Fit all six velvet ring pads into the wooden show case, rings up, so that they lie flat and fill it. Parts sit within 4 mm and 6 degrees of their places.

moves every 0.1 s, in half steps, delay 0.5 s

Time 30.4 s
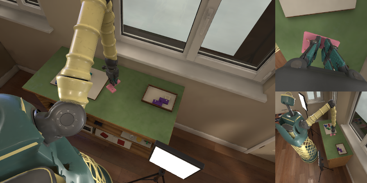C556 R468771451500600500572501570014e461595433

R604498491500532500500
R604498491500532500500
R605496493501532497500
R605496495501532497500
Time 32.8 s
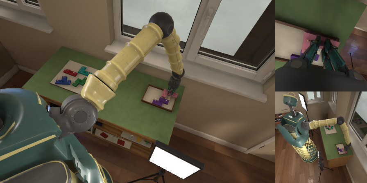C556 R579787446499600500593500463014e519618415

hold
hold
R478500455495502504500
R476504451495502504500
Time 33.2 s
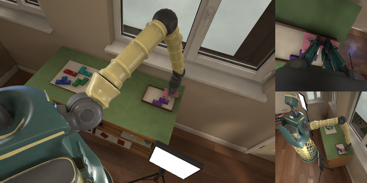C556 R582785448501600501593499463014e518613414

hold
hold
R444528468
R443528471
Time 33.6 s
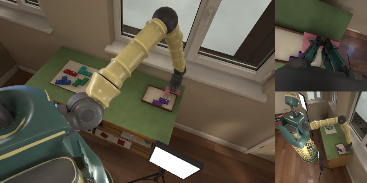C556 R584782450504600503593497463014e517610414

R443526471 B500500499
R443526475 B500500497
R437528476493498509500 B500500495
R431530472491496510500 B500500494
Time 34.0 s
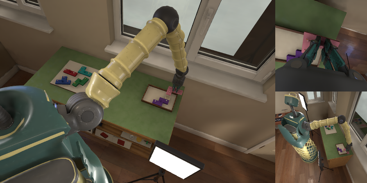C556 R587780448505600504592496462014e518609412

R431528472493496509500 B500500493
R434526481 B500500491
R439522492495496509500 B500500490
R444518501 B500500489
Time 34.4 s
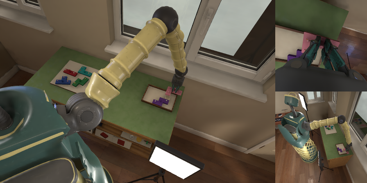C556 R586781447505600503592497461014e517609413

R446516511496496506500 B500500487
R449514518497494503500 B500500486
R455510527499492503500 B500500485
R457508539501492502500 B500500483
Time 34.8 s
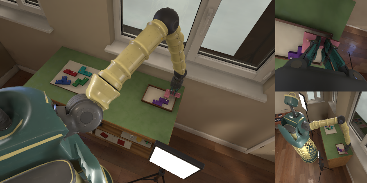C556 R583783442502600501592498461014e519610412

R461506548501494502500 B500500482
R465504557502492499500 B500500482
R464502562502492499500 B500500481
R465502559502492499500 B500500480
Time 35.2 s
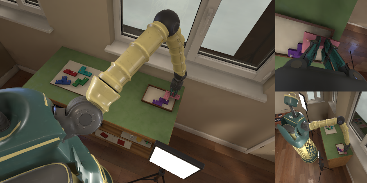C556 R582784439501600499592499460014e521612410

R461502554502492499500 B500500479
R455504555502492499500e496574534 B500500478
R451506556501490502500 B500500478
R448506559501490502500 B500500477
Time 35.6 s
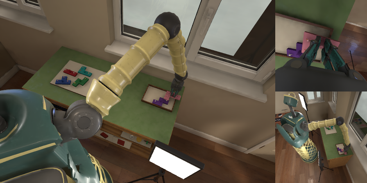C556 R583783439501600500591499460014e523613408

R449504561500490500500 B500500477
R448504559500490500500 B500500476
R449504561501492502500 B500500476
R447504562501492502500 B500500475
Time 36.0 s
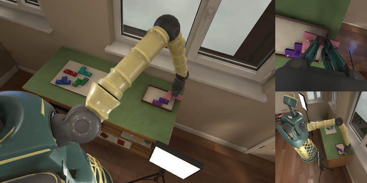C556 R586783438502600501591498459014e525615407

R445504563500490500500 B500500475
R448506564502490499500 B500500476
R447504566501490502500 B500500476
R448504564501490502500 B500500476
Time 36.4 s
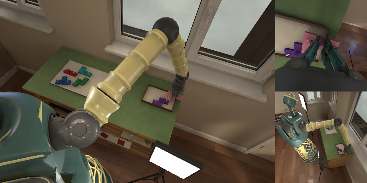C556 R586783438502600500591498459014e526618405

R450504563500490500500 B500500476
R449506561500490500500 B500500476
R450504563501490502500e462518535 B500500476
R453504560501490502500e459512533 B500500477
